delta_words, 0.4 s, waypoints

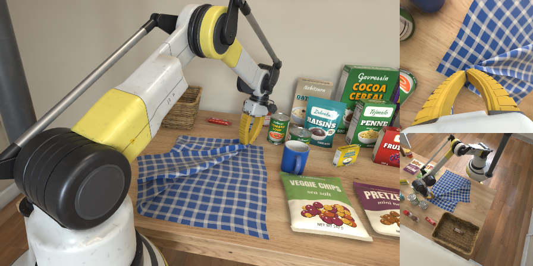R 197 496 893, -17 98 -13, -80 -21 -57, 2. Camera 1284, 2 46 89, 100 -5 0

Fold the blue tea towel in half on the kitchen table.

R right 24 down 13 near 3 tipaway 0 open 3
